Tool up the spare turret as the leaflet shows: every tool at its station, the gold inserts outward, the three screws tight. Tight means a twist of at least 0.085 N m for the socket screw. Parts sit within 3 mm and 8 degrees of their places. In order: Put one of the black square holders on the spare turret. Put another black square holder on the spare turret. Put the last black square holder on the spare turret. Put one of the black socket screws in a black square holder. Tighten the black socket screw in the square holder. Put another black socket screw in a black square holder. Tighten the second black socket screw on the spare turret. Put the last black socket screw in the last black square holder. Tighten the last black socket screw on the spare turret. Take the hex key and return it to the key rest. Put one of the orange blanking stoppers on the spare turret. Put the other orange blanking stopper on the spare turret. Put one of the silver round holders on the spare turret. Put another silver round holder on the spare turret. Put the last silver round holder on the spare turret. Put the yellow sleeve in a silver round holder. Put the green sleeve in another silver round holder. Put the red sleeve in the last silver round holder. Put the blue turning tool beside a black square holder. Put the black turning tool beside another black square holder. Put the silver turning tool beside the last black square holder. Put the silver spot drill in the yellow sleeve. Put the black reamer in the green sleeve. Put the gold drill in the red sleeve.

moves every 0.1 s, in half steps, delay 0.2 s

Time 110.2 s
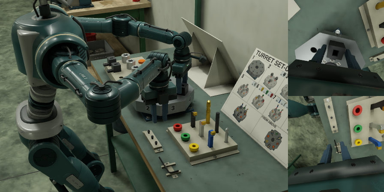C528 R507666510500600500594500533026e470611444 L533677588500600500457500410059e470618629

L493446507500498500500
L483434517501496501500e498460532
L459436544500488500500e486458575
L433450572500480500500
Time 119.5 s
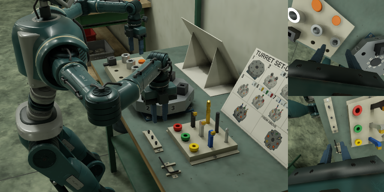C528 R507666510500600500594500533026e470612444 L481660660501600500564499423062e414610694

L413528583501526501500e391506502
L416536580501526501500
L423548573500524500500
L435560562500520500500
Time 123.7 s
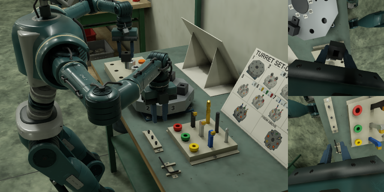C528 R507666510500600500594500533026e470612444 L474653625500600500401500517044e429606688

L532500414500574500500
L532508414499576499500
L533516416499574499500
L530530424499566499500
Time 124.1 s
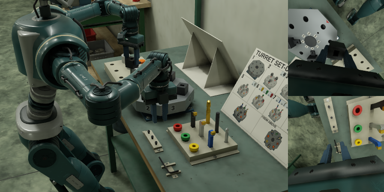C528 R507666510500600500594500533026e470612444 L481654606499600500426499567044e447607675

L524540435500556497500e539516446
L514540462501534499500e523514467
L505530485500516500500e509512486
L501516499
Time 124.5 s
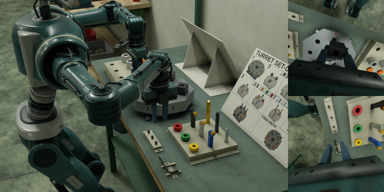C528 R507666510500600500594500533026e470612444 L487661591500600500463500593044e458610662

hold
hold
hold
L500504500
L501512501
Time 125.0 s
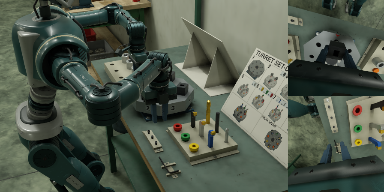C528 R507666510500600500594500533026e470612444 L487665590500600500467500594044e460612660

L501522501
L500530500
L499536501
L500534500
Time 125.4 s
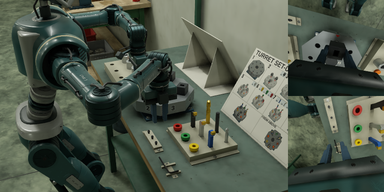C528 R507666510500600500594500533026e470612444 L487669590500600500467500594044e459614660

L500526500
L500518500
hold
hold
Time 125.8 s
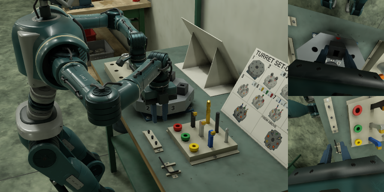C528 R507666510500600500594500533026e470612444 L487676590500600500467500594044e459618660

hold
L500500500500500500515
hold
hold
hold
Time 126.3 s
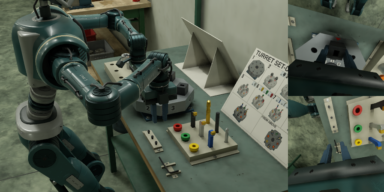C528 R507666510500600500594500533026e470612444 L487677590500600500467500594044e459619660

hold
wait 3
R495506513 L500486500
R489514529 L499468501500498500495
R480528555 L498446507500494500500
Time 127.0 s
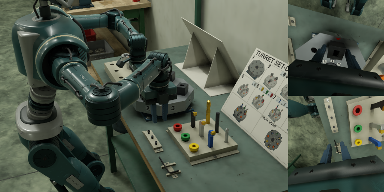C528 R507666510500600500594500533026e470612444 L487677590500600500467500594059e459619660

R473544576 L497428514500488500500
R470560590e572520555 L492420538500466500500
R468572591 L484422562500442500500
R474582574 L481436576500430500500
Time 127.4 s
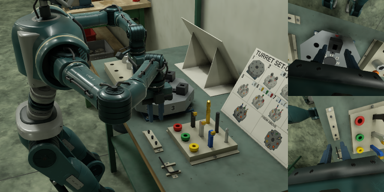C528 R503672521500600500594500533026e479615450 L487666592500600500462500593054e459614661

R482588551 L480448580500426500500e445470561
R490570524 L481458582500424503500e442470555
R496544507 L481466582500426503500
R500520500 L481470582500424500500
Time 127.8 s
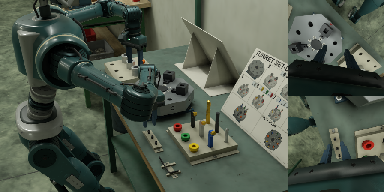C528 R498690537500600499594500533026e492623463 L483652607501600500423501564054e449606674

R501506499 L481474579500426500500
L481478582501424501500
L481482579501426501500
L483482580501426501500
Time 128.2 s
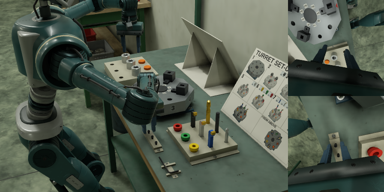C528 R497696538500600500594500533026e492626464 L479645625501600500401501512054e435603685

L481484582500426500500e433494528
L480484580500424500500e434494524
L478486579500426500500e437494518
L481486582501426501500e439500517
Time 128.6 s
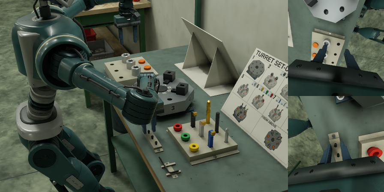C528 R497696538500600500594500533026e492625464 L475641642500600500410500457054e420602692

L481484582501426501500
L483484580500424500500
L481484579500424500500
L481486576500428500500
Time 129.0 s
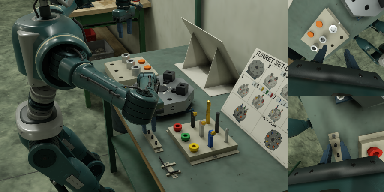C528 R497696538500600500594500533026e492625464 L471638660500600500447500415054e407602695

L481486573501434501500
L486490555501450501500
L492494532500470500500
R500500500 L497498514501486499500
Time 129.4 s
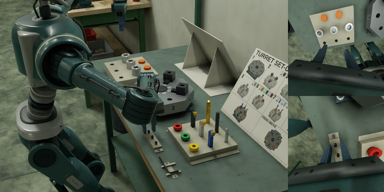C528 R497696538500600500594500533026e492625464 L467635676500600499498499400054e398603697

hold
L500500500
L500500500500500500500
R500500500500500500474
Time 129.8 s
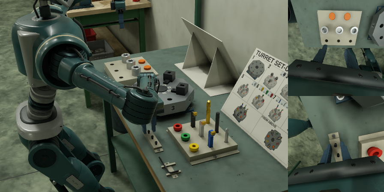C528 R497696538500600500594500533026e492625464 L465634681500600500513500401054e396604697

R499500501
hold
R497500500
hold
hold
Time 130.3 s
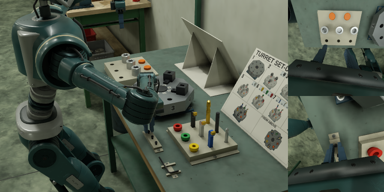C528 R497696538500600500594500533009e492626464 L465634681500600500513500401054e396604697

hold
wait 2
R500486500
R500466503500498500500
R500442520500484500500
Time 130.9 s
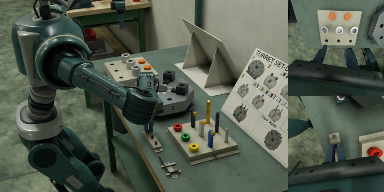C528 R497696538500600500594500533009e492626464 L465634681500600500513500401054e396604697

R500426541500466500500
R501422568500446500500
R501430588500430500500e555474586
R498442596500424500500e553474599
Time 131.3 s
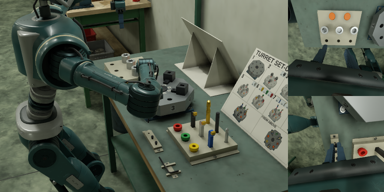C528 R497682544501600500587499549009e495622467 L465634681500600500513500401054e396604697

R498452596500422500500e543478603
R498460596500422500500e535480597
R499464598500422500500
R499472598500422500500
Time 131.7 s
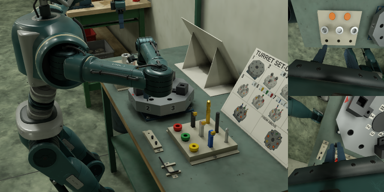C528 R496670565500600500546500589009e506617487 L465634681500600500513500401054e396603697

R501480596503424500500
R501502588503430500500
R501522574501440499500
R500534544501462499500
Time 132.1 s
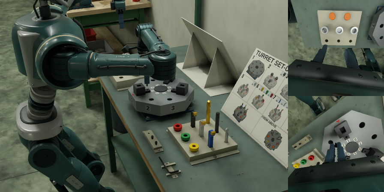C528 R496665586500600500490500600009e510614509 L465634681500600500513500401054e396604697

R501536518500482500500
R501522504
hold
hold
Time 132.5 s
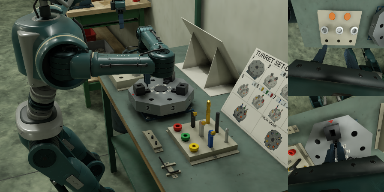C528 R496672594500600500466500594009e510617520 L465634681500600500513500401054e396604697

hold
hold
hold
R500500497
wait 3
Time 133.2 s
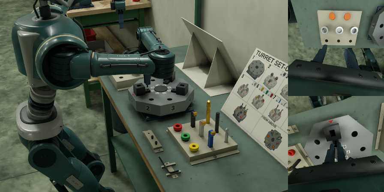C528 R496672594500600500466500594009e510617520 L465634681500600500513500401054e396604697

R500508500
R499516501
R499520501
R499520501
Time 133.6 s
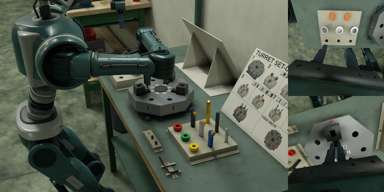C528 R496673594500600500466500594009e510618520 L465634681500600500513500401054e396604697

R500520500
R500516500
R501510499
hold
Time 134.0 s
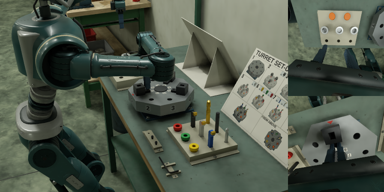C528 R496677594500600500466500594009e509620520 L465634681500600500513500401054e396604697

hold
hold
R501504501501526499500e500500500
R501504501501554499500
R501504501500580500500
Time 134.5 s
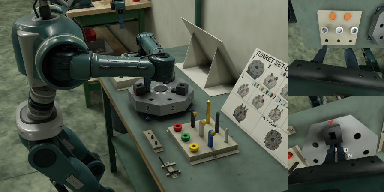C528 R496677594500600500466500594009e509620520 L465634681500600500513500401054e396604697

R501504501500598500500e500504497
R503504500500608500500
R503504500500610500500
R503502500500610500500
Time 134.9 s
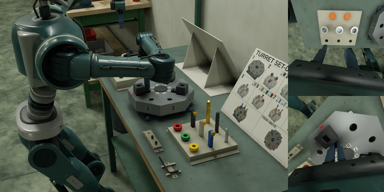C528 R496677594500600500520500598008e509621520 L465634681500600500513500401054e396604697

R501502499500610500500
R501502499500610500500
R501502499500612500500e499506499
R501502499500612500500
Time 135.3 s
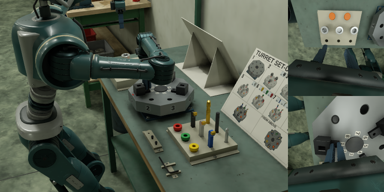C528 R496677594500600500585500553008e509623519 L465634681500600500513500401054e396604697

R501502499500610500500 L500500500
R501502499500608500500
R501502499500608500500
R500502500499608499500e499508501
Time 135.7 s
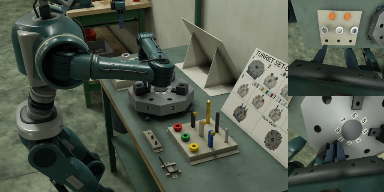C528 R496677593500600500596500474008e509625519 L465634681500600500513500401054e396604697

R500502500499610499500
R500502500500608500500
R500500500501608501500
R500500500500610500500e497512500
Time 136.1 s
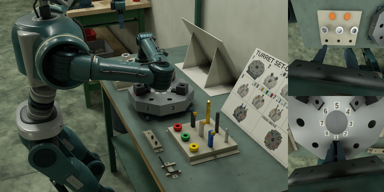C528 R496677593501600500547500412009e508628519 L465634681500600500513500401054e396604697

R500500500500610500500
R500500500500608500500
R500500500500606500500
R500500500500588500500
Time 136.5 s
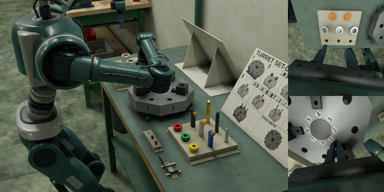C528 R496677593500600500468500405009e507631520 L465634681500600500513500401054e396604697

R500500500500566500500e499506499
R501500501500536500500
R501500501500512500500
hold
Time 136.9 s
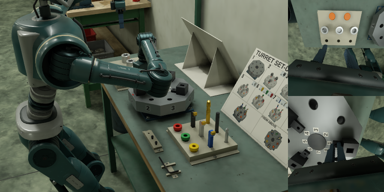C528 R496677593500600500417500444009e506634520 L465634681500600500513500401054e396604697

hold
R501500501500474500514
R501500501501444501505
R500500500501414501500
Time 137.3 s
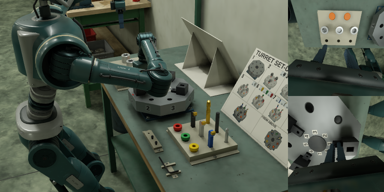C528 R496677593500600499414500449009e506634520 L465634681500600500513500401054e396604697

R496502493499394501500
R496500493499384499500e506480497
R497500494499382499500e506478497
R499500499500384500500
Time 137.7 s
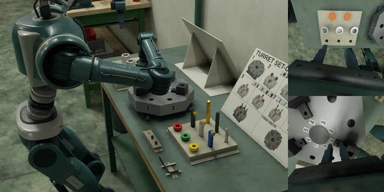C528 R497677594500600500455500411022e507632520 L465634681500600500513500401054e396604697

R500500500499384501500
R500500500499386501500
R500500500500384500500
R501500501500384500500e504482499
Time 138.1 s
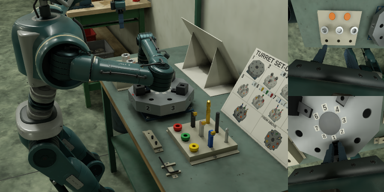C528 R496677593500600500540500408014e508628519 L465634681500600500513500401054e396604697

R501500501500386500500
R499500501500386500500
R500500500500386500500
R500500500500384500500
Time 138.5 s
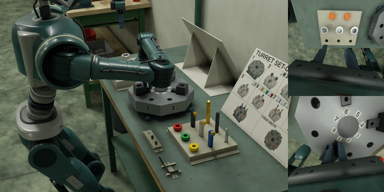C528 R497677593500600500596500471014e509625519 L465634681500600500513500401054e396604697

R500500500500384500500e503482500
R499500499500384500500
R500500500500384500500
R500500500500386500500
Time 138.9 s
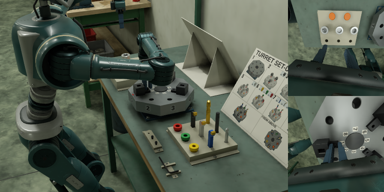C528 R497677594500600500585500553014e509623519 L465634681500600500513500401054e396604697

R500500500500386500500
R500500500500384500500
R500500500500384500500e501486501
R500500500500384500500
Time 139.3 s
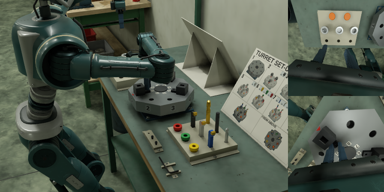C528 R496677594500600500514500599014e509621519 L465634681500600500513500401054e396604697

R500500500500384500500
R500500500500386500500
R500500500500388500500
R500500500501406501500
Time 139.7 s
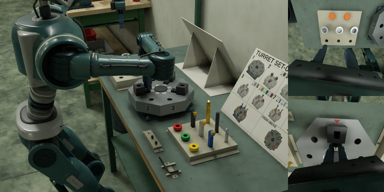C528 R496677594500600500434500575014e509619520 L465634681500600500513500401054e396604697

R500500500501430501500e502490496
R501500499500462500500
hold
hold
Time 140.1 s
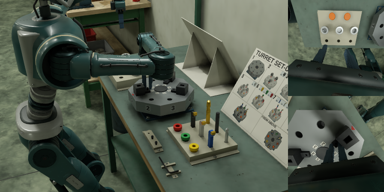C528 R496677594499600500401499515014e510618520 L465634681500600500513500401054e396604697

hold
hold
R497500500500526500486
R497500500500556500500
R499500501500584500500
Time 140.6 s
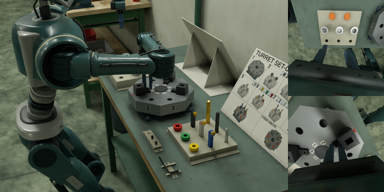C528 R496677593500600500400500510014e510617520 L465634681500600500513500401054e396604697

R500500500500604500500
R500500500500614500500
R500500500500614500500e500502497
R500500500500614500500
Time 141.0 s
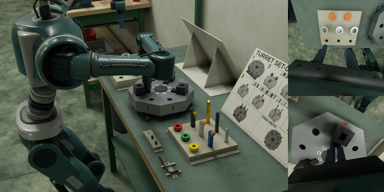C528 R496677594500600500422500563008e509619520 L465634681500600500513500401054e396604697

R500500500500616500500
R500500500500616500500
R500500500500614500500
R500500500500616500500e498506504
